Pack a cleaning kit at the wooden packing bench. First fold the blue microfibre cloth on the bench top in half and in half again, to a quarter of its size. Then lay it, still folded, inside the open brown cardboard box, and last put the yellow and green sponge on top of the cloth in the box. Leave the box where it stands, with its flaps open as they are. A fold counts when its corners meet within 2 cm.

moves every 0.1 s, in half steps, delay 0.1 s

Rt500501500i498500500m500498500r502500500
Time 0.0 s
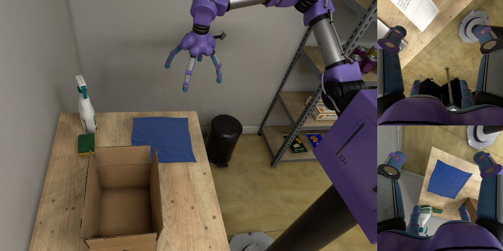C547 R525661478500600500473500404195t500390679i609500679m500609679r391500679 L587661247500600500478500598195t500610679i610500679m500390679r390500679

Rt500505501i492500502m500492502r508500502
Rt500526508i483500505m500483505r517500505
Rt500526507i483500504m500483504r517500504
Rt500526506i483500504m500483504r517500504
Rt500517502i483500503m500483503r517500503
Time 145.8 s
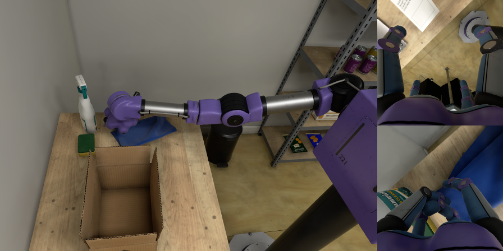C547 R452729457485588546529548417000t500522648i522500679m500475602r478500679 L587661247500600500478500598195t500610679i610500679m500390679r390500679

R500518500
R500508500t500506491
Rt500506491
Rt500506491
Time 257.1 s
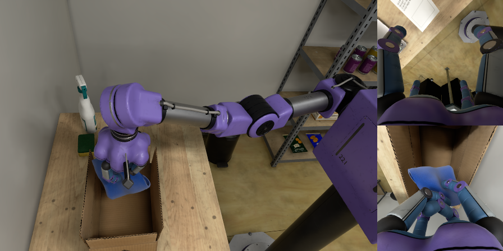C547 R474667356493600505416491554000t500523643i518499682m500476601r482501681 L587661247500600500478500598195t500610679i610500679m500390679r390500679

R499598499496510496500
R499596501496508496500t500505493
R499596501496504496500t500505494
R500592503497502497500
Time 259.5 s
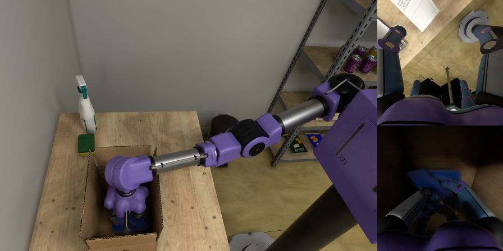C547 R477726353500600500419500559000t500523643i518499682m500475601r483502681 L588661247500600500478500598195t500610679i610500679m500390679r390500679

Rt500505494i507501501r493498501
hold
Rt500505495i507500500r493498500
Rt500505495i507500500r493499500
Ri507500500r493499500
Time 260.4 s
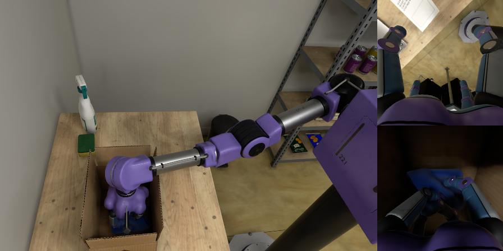C547 R477726353500600500419500559000t500523644i528500680m500476601r468500681 L588661247500600500478500598195t500610679i610500679m500390679r390500679

Rt500505493i507500499r497500498
Ri505500500r500500499
Rt500505494i503500500
Rt500505495
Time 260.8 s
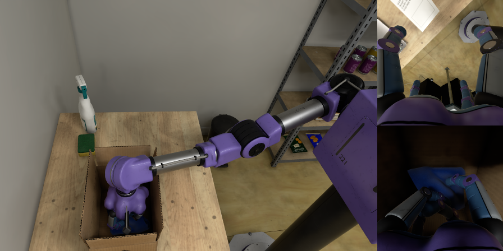C547 R477726353500600500419500559000t500523645i534500679m500475600r465500679 L588661247500600500478500598195t500610679i610500679m500390679r390500679

Rt500505495
R500504500
R500508500
Rt500505492
Rt500505491
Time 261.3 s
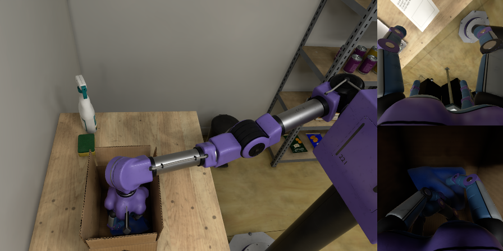C547 R477727353500600500419500559000t500523646i533500678m500476601r466500679 L587661247500600500478500598195t500610679i610500679m500390679r390500679

hold
Rt500505493
Ri508500500r493500499
Rt500505494i508500499
Rt500505495i508500500r493500499
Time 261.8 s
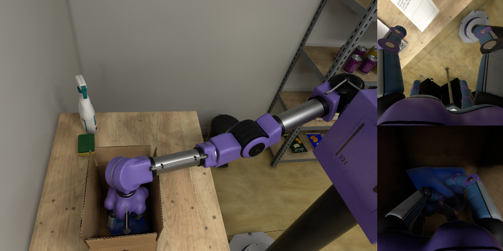C547 R477727353500600500419500559000t500523645i536500677m500475600r462500678 L588661247500600500478500598195t500610679i610500679m500390679r390500679

Ri510500501r491500500
Ri512500501r490500500
Rt500506492i512500502r489500501
Rt500506491i512500501r491500500
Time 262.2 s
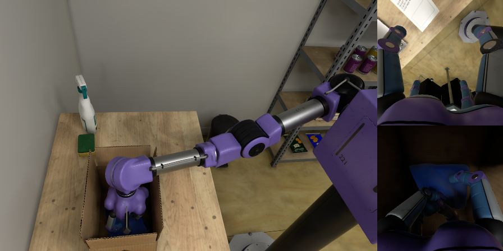C547 R477727353500600500419500559000t500523646i546500678m500476601r451500678 L588661247500600500478500598195t500610679i610500679m500390679r390500679

hold
Rt500505493
hold
Rt500505494r499500501
Rt500505494
hold
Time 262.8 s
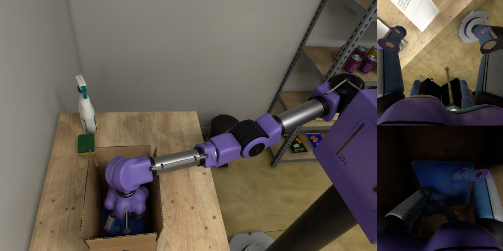C547 R477727353500600500419500559000t500522647i553500678m500475600r445500679 L588661247500600500478500598195t500610679i610500679m500390679r390500679

R500496500
R500474500
R500446500501500501500
R500420500503500503500
R500406500
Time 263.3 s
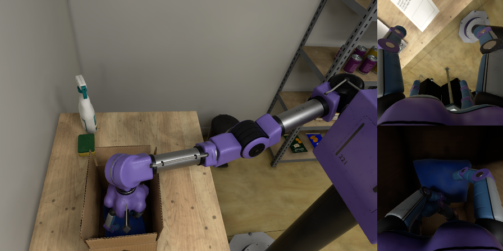C547 R477719353499600500419499559000t500522646i555500678m500475600r445500679 L587661247500600500478500598195t500610679i610500679m500390679r390500679

R497396500501500501500
R497392500503500503500
R499392499506500503500
R500392494506500503500
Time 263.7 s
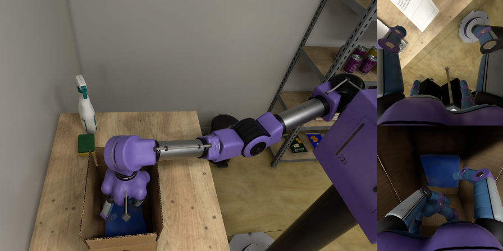C547 R476698353496600502419496559000t500522647i555500678m500475600r445500679 L587661247500600500478500598195t500610679i610500679m500390679r390500679

R502392490505500506500
R502394485507500507500
R505398473507500507500
R508404462508500509500
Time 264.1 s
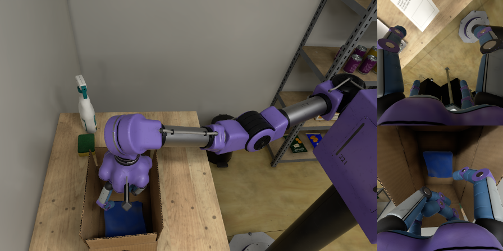C547 R476675351491599506419490558000t500522647i555500678m500475600r445500679 L587661247500600500478500598195t500610679i610500679m500390679r390500679

R512416448509498513500
R513430444508498514500
R511460462504498510500
hold
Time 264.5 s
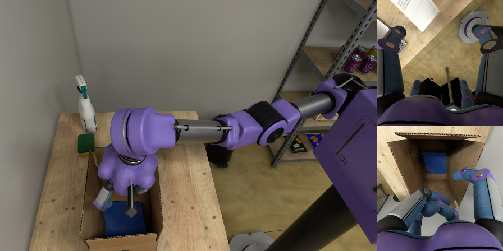C547 R479658341483598511420479557000t500522646i555500678m500475600r445500679 L588661247500600500478500598195t500610679i610500679m500390679r390500679

R499502501
hold
Ri492500501r488500500
Ri493500502r485500501
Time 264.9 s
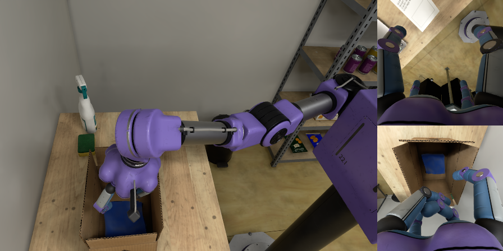C547 R479658340482598511420479556000t500522647i555500678m500475600r445500679 L588661247500600500478500598195t500610679i610500679m500390679r390500679

Ri493500502r485500501
Ri493500502r486500500
Ri493500502r488500499
Ri493500501
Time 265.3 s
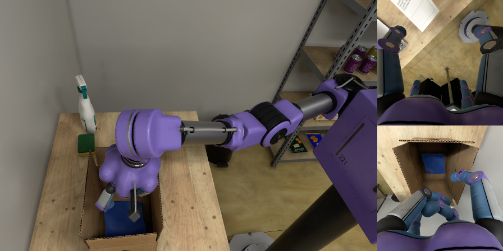C547 R479658340482598511420479556000t500522647i546500681m500475600r427500680 L587661247500600500478500598195t500610679i610500679m500390679r390500679

Ri493500501
Ri492500500
Ri492500500
Ri490500499
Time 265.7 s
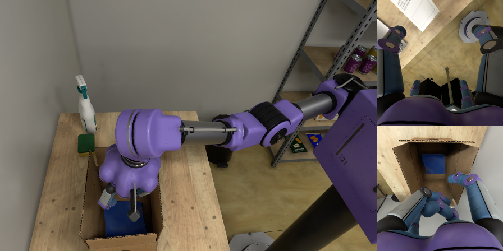C547 R479658340482598511420479556000t500522646i538500682m500475600r420500679 L587661247500600500478500598195t500610679i610500679m500390679r390500679

Ri490500498
Ri489500498
Ri489500497
R499502501499500499500i489500497
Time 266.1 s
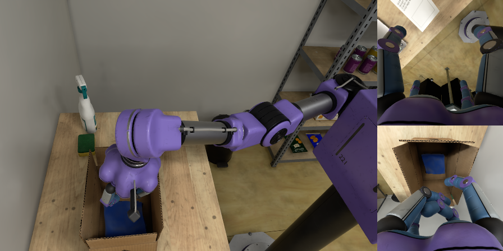C547 R479658340482598511420479556000t500522647i526500681m500475600r420500679 L587661247500600500478500598195t500610679i610500679m500390679r390500679

R491516511487500495500i488500496
R484534523476498489500i489500496
R481554532472498488500i489500495
R481568529472498488500i489500495
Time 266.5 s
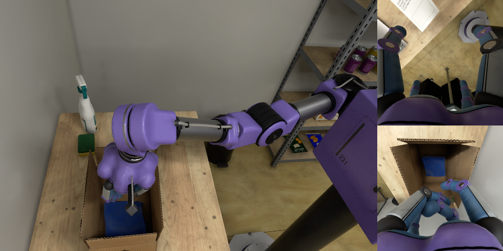C547 R476663343487599500419489558000t500522647i512500676m500475600r420500679 L587661247500600500478500598195t500610679i610500679m500390679r390500679

R485582519476498489500i489500495
R485588514483498491500t500506492i490500495
R490592507492498494500i493500496
R491592503494500497500
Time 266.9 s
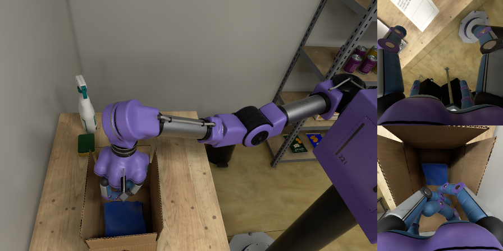C547 R474680347494599486418503557000t500523646i500500670m500475601r420500679 L587661247500600500478500598195t500610679i610500679m500390679r390500679

R492592500t500505493
R493590498499500499500t500505494
R494586497
R494580500499500501500i499500500
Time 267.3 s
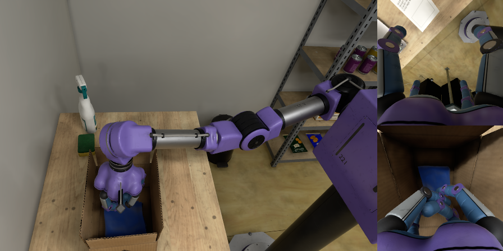C547 R472700346496599484418506557000t500523646i498500669m500475600r420500679 L587661247500600500478500598195t500610679i610500679m500390679r390500679

R496576501496500501500
R497568500496500501500t500505492
R497540500t500505492
R499514499t500505492
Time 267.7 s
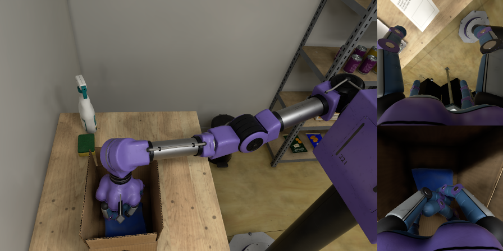C547 R472715347496598482418507557000t500523645i497500669m500476601r420500679 L587661247500600500478500598195t500610679i610500679m500390679r390500679

hold
hold
R500514500t500505494
R500526500t500505495
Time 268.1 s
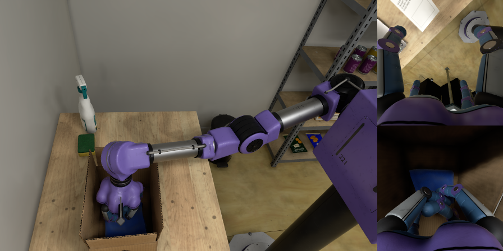C547 R471715346496598482418507557000t500523645i497500669m500475600r420500679 L587661247500600500478500598195t500610679i610500679m500390679r390500679

R500532500
R500528500
R500526500t500506492
R499522501t500506491
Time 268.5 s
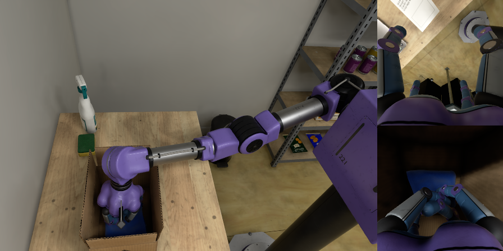C547 R471722346496598482418507557000t500523646i497500669m500476601r420500679 L587661247500600500478500598195t500610679i610500679m500390679r390500679

R499512501
R500504500
Rt500505494
hold
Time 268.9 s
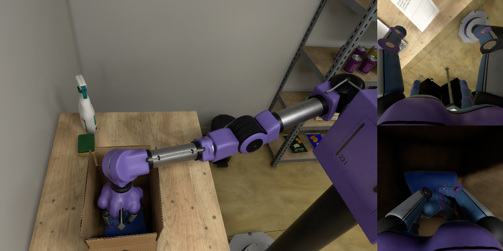C547 R471724346496598482418507557000t500523646i497500669m500475600r421500679 L587661247500600500478500598195t500610679i610500679m500390679r390500679

Rt500505494
R504504502499500499500
R510506502500500497500
R513508502502500496500t500505492
R514506500502500496500t500505492
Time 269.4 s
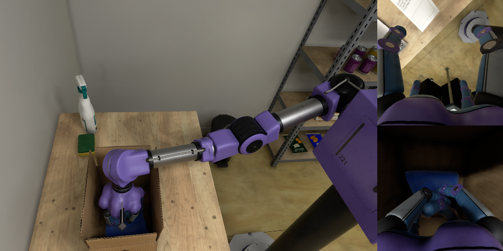C547 R473724347498599483418508557000t500523645i497500669m500476601r422501679 L588661247500600500478500598195t500610679i610500679m500390679r390500679

R513506502502500496500
R513508502503500494500t500505493
R513506502503500494500r498499500
R514506500502500496500t500505494
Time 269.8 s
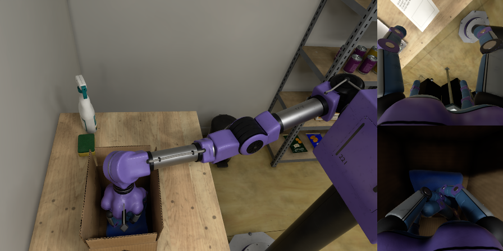C547 R476725347501599486418509557000t500523645i497500669m500475600r422501679 L587661247500600500478500598195t500610679i610500679m500390679r390500679

Rt500505495
R504502499499500499500
R501502499
Rt500506492
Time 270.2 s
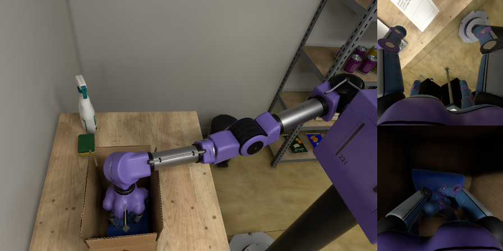C547 R477725348503599486418510557000t500523646i497500669m500476601r422501679 L587661247500600500478500598195t500610679i610500679m500390679r390500679

R500498500t500505491
R499480499
R499456499499500501500
R496428498500500506500t500505494
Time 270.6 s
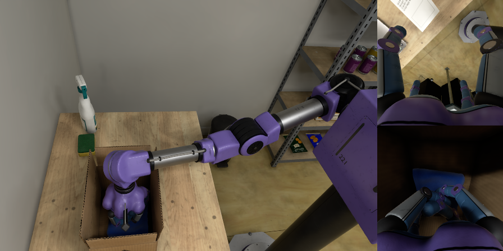C547 R477721348502599486418510557000t500523644i497500669m500475600r421500679 L587661247500600500478500598195t500610679i610500679m500390679r390500679

R493410498501500507500
R493400498500500506500t500505495
R493398498500500506500
R496398498501500504500
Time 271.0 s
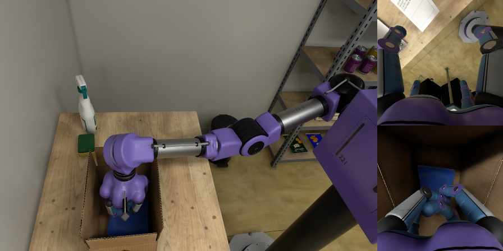C547 R475700347497599486418506557000t500523646i497500669m500476601r420500679 L587661247500600500478500598195t500610679i610500679m500390679r390500679

R497398497500500503500t500505492
R497396497500500503500t500505492
R500398497
R505398490497500500500t500505493
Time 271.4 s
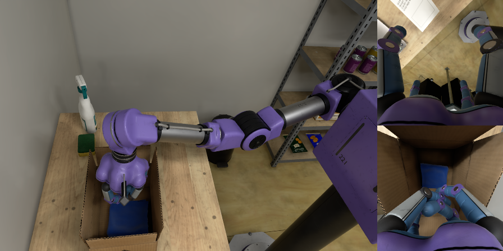C547 R475679347494599486418503557000t500523644i497500669m500475601r420500679 L587661247500600500478500598195t500610679i610500679m500390679r390500679

R506400486496500501500
R511406479494500500500t500505494
R512418475t500505495
R509450483497500497500
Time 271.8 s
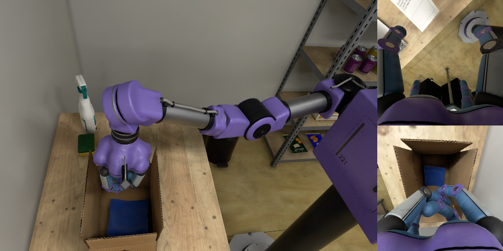C547 R477659342494598483418505557000t500523646i497500669m500475600r420500679 L587661247500600500478500598195t500610679i610500679m500390679r390500679

hold
Rt500506492
Rt500506491
Ri513500508r515500500
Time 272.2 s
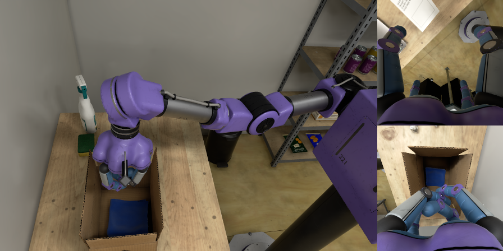C547 R477657342495598482418506557000t500523645i497500669m500476601r420500679 L587661247500600500478500598195t500610679i610500679m500390679r390500679

Rt500505493i514500509r511500502
Ri514500508r506500503
Rt500505494i509500504r506500503
Rt500505494r506500503
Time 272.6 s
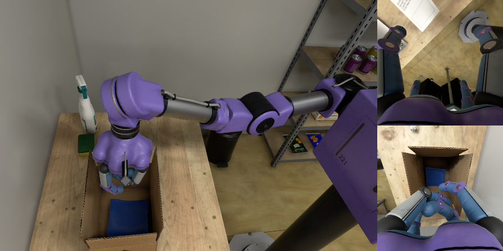C547 R477657342495598482418506557000t500523646i512500678m500475600r430500682 L588661247500600500478500598195t500610679i610500679m500390679r390500679

hold
Rr507500502
Rt500505492r507500503
Rt500505491r507500502
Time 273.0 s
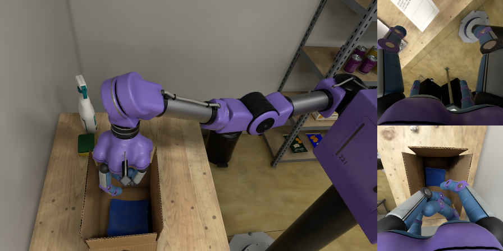C547 R477657342495598482418506557000t500523645i514500679m500476601r438500684 L587661247500600500478500598195t500610679i610500679m500390679r390500679

Rr507500502
Rt500505493r509500501
Rr510500500
Rt500505494r511500499
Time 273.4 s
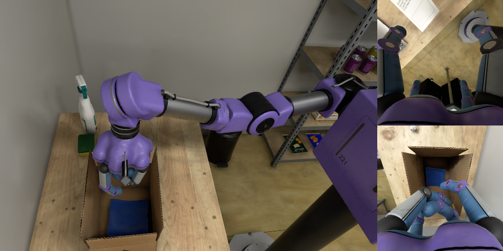C547 R477657342495598482418506557000t500523645i514500679m500475600r448500686 L587661247500600500478500598195t500610679i610500679m500390679r390500679

R497498506501500501500t500505495r512500499
R485494539501496507500r511500499
R470490577501492510500r511500499
R460494598501490513500t500506492r511500498
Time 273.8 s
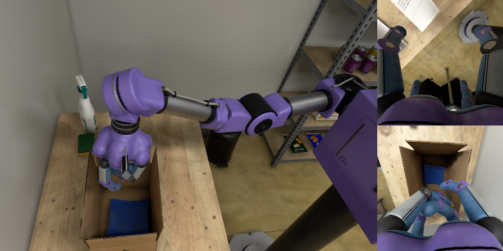C547 R474656350491598482416502554000t500523646i514500679m500476601r461500685 L588661247500600500478500598195t500610679i610500679m500390679r390500679

R457498595501492516500t500506491r512500497
R454506592501492518500r512500497
R452512592499492520500t500505492r511500497
R450520590499492520500t500505493r511500497
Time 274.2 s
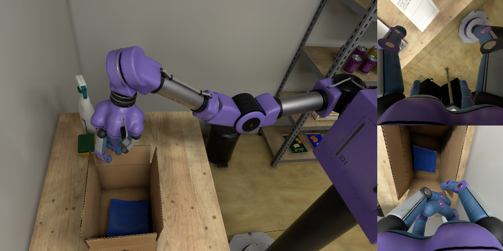C547 R464656370480596481413491549000t500523645i514500679m500475601r475500682 L588661247500600500478500598195t500610679i610500679m500390679r390500679

R449526586499492523500t500505494r511500497
R449532583501492524500t500505495
R449538583502490526500
R450544582506486527500
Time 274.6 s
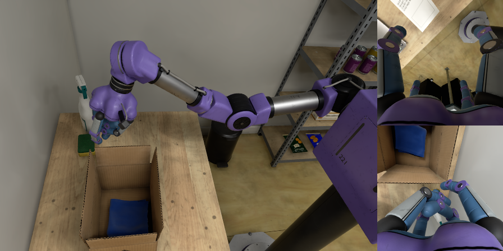C547 R452662388466592479413477543000t500523646i514500679m500476601r485500679 L587661247500600500478500598195t500610679i610500679m500390679r390500679

R452552578509484527500t500505492
R457560571512484527500
R460566565515482527500t500505492
R463570560519482526500t500505491
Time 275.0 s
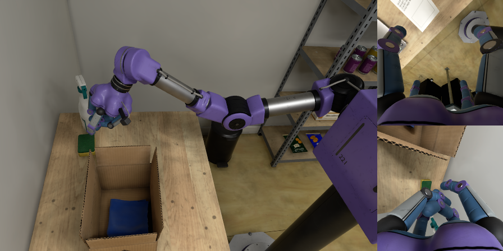C547 R442674403451585482414458529000t500523644i514500679m500476601r485500679 L587661247500600500478500598195t500610679i610500679m500390679r390500679

R464574555520484525500t500505492
R466582548523488522500t500505493
R466588546526490522500t500505494
R466592537525496521500t500505495
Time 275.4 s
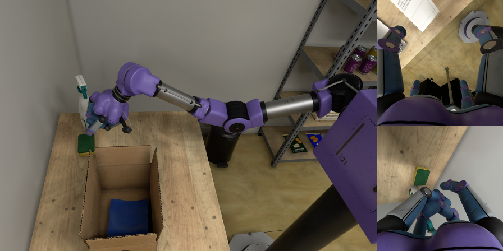C547 R434691415440579490420441511000t500523644i514500679m500475600r485500679 L587661247500600500478500598195t500610679i610500679m500390679r390500679

R465594533523502519500t500505494
R464592526519506518500t500505491
R467584520515508513500t500505492
R481554509508506509500t500505491
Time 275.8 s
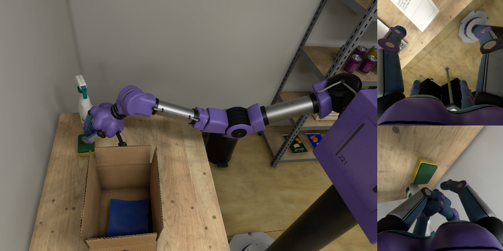C547 R426709422432573502427432504000t500523643i514500679m500476601r485500679 L587661247500600500478500598195t500610679i610500679m500390679r390500679

R494520500
Rt500505493
Rt500505494
hold
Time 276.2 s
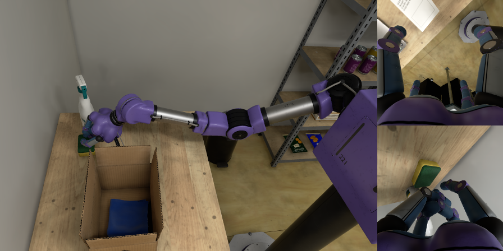C547 R426712422430572504429430504000t500523643i514500679m500475600r485500679 L587661247500600500478500598195t500610679i610500679m500390679r390500679

Rt500505495
R496512501500502500500t500505494
R487534504501506501500t500505491
R483544505500508503500t500505492
R486542502500506503500t500505491
